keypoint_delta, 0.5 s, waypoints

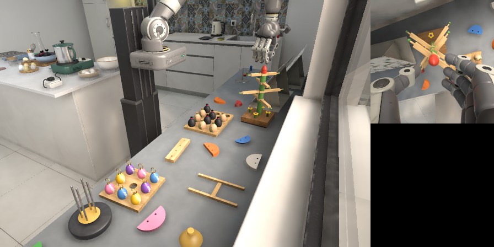R 406 289 1219, 0 100 0, -76 0 -65, 46, tips 0 -35 176, 30 33 178, 0 34 178, -30 33 178. Base. Camera 1451, -2 48 88, 100 3 0

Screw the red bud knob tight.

R331498390527498478502502499t500499500i500500500m500500500r500500500 B500500500
